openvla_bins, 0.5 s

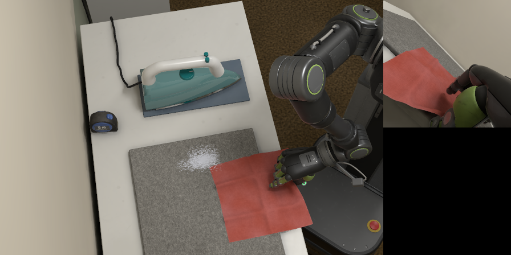R 236 143 1525, -33 50 81, -92 4 -40, 32, tips 16 17 114, 17 81 113, 6 50 71, -12 46 63, -26 44 58. Camera 1459, -3 -45 -89

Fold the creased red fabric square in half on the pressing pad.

127 128 127 130 135 124 99 128 128 128 128 128 128 128 128 128 128 128 128 128 128 128
